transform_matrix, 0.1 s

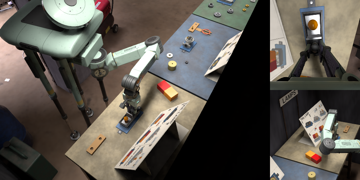R 518 -172 72, 0 0 -100, -94 33 0, 23. Base. Camera 827 -793 1180, -25 55 -80, 93 37 -4
matrix: -0.328 -0.945 -0.004 0.518 -0.945 0.328 0.000 -0.172 0.001 0.004 -1.000 0.072; gripper: 0.023
base: 0.000 0.000 0.000

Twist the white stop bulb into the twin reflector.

matrix: -0.328 -0.945 -0.003 0.518 -0.945 0.328 0.001 -0.172 0.001 0.003 -1.000 0.070; gripper: 0.019
